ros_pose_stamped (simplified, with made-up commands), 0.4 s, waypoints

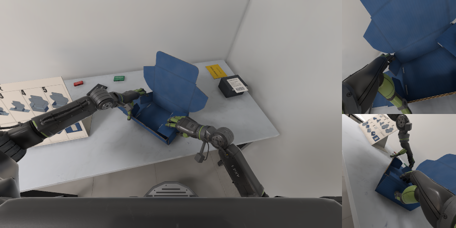R 378 -28 856, 24 32 -92, 55 74 40, 49, tips 16 43 123, 20 107 123, 4 108 124, -12 107 121, -28 103 103. L 519 168 870, 7 -15 -99, -88 45 -14, 96, tips 14 35 107, 21 -125 110, 4 -128 110, -13 -124 111, -29 -118 91. Base. Head 0 55. Camera 93 1 1419, 57 0 -82, 0 -100 0
right_pose: {position: {x: 0.3781, y: -0.0283, z: 0.8561}, orientation: {x: 0.307, y: 0.930, z: 0.192, w: 0.063}}
right_gripper: {position: 0.0493}
right_thumb: {thumb_x: 0.0159, thumb_y: 0.0433, thumb_z: 0.1225}
right_index: {index_x: 0.0205, index_y: 0.1073, index_z: 0.1234}
right_middle: {middle_x: 0.0038, middle_y: 0.1079, middle_z: 0.1238}
right_ring: {ring_x: -0.0121, ring_y: 0.1068, ring_z: 0.1213}
right_little: {little_x: -0.0277, little_y: 0.1027, little_z: 0.1032}
left_pose: {position: {x: 0.5186, y: 0.1683, z: 0.8701}, orientation: {x: 0.519, y: -0.851, z: 0.085, w: 0.009}}
left_gripper: {position: 0.0960}
left_thumb: {thumb_x: 0.0136, thumb_y: 0.0352, thumb_z: 0.1072}
left_index: {index_x: 0.0214, index_y: -0.1248, index_z: 0.1104}
left_middle: {middle_x: 0.0040, middle_y: -0.1277, middle_z: 0.1104}
left_ring: {ring_x: -0.0126, ring_y: -0.1239, ring_z: 0.1107}
left_little: {little_x: -0.0287, little_y: -0.1180, little_z: 0.0914}
base: {forward: 0.0000, left: 0.0000, turn_left: 0.000}
head: {pan: 0.000, tilt: 0.961}

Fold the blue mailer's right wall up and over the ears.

right_pose: {position: {x: 0.3785, y: -0.0283, z: 0.8556}, orientation: {x: 0.307, y: 0.930, z: 0.191, w: 0.063}}
right_gripper: {position: 0.0456}
right_thumb: {thumb_x: 0.0163, thumb_y: 0.0457, thumb_z: 0.1217}
right_index: {index_x: 0.0206, index_y: 0.1058, index_z: 0.1239}
right_middle: {middle_x: 0.0039, middle_y: 0.1067, middle_z: 0.1240}
right_ring: {ring_x: -0.0121, ring_y: 0.1066, ring_z: 0.1214}
right_little: {little_x: -0.0281, little_y: 0.1038, little_z: 0.1026}
left_pose: {position: {x: 0.5126, y: 0.1710, z: 0.8626}, orientation: {x: 0.520, y: -0.849, z: 0.092, w: 0.006}}
left_thumb: {thumb_x: 0.0146, thumb_y: 0.0302, thumb_z: 0.1110}
left_index: {index_x: 0.0214, index_y: -0.1238, index_z: 0.1114}
left_middle: {middle_x: 0.0040, middle_y: -0.1257, middle_z: 0.1114}
left_ring: {ring_x: -0.0126, ring_y: -0.1219, ring_z: 0.1117}
left_little: {little_x: -0.0291, little_y: -0.1191, little_z: 0.0903}
base: {forward: -0.0001, left: -0.0001, turn_left: 0.000}
